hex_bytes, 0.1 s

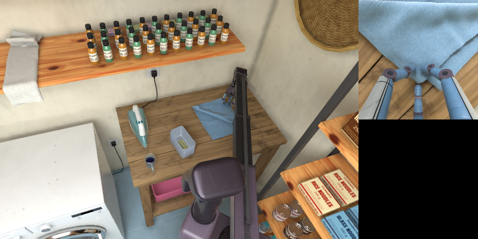R 391 1222 1160, -17 96 -21, -55 9 83, 35, tips 0 -14 147, 12 7 147, -43 25 147. Camera 1250, 3 77 64, 100 -4 0

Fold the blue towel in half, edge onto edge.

800800800800800800C928008008008008008008537CC80D
